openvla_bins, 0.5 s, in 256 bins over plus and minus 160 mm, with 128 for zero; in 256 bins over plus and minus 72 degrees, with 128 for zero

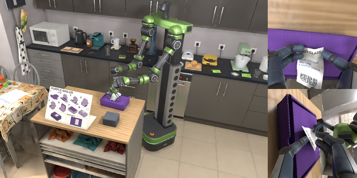R -168 26 2118, 10 83 -54, -13 -53 -84, 17, tips 0 -18 146, 12 16 147, -12 16 146. L -203 107 2065, -5 85 52, -93 -23 28, 42, tips 0 31 130, 12 -28 131, -12 -28 130. Base. Camera 1249, 4 -85 -52

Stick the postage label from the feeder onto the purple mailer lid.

128 128 128 128 128 128 31 128 128 128 128 128 128 128 128 128 128 128 128 128 128 128 90 128 127 127 128 128 127 128 128 128 128 128 128
